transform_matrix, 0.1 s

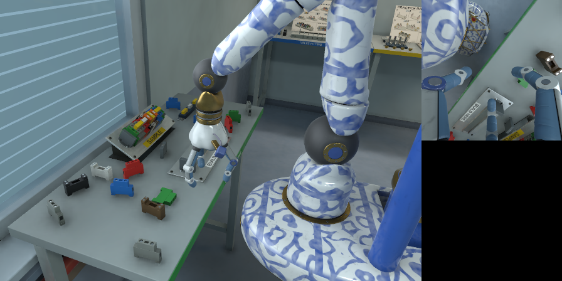R 330 11 83, 0 0 -100, 100 2 0, 80, tips 0 -48 147, 42 24 147, -42 24 147. Base. Camera 185 648 551, 19 -85 -49, -97 -23 4
matrix: -0.017 1.000 -0.004 0.330 1.000 0.017 0.004 0.011 0.004 -0.004 -1.000 0.083; gripper: 0.080; thumb: 0.000 -0.048 0.147; index: 0.042 0.024 0.147; middle: -0.042 0.024 0.147
base: 0.000 0.000 0.000

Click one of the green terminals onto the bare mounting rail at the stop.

gripper: 0.081; index: 0.041 0.025 0.147; middle: -0.041 0.025 0.147
